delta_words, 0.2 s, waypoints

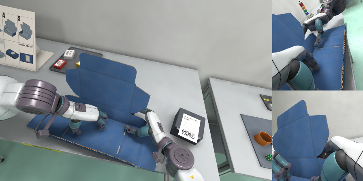R 44 555 323, -76 54 36, 16 -38 91, 44, tips 21 26 153, 30 91 154, 6 91 155. L -123 576 282, 0 100 0, -93 0 -37, 66, tips 21 -15 154, 30 -100 154, 6 -101 154. Base. Camera 599, 9 74 67, 99 -13 0

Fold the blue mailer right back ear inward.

R left 8 up 3 near 19 tipnear 1 ccw 1 close 1t500500500i500500501m500499500 L left 1 down 11 tipaway 0 open 1t500499499i501498501m500498500 B500500499
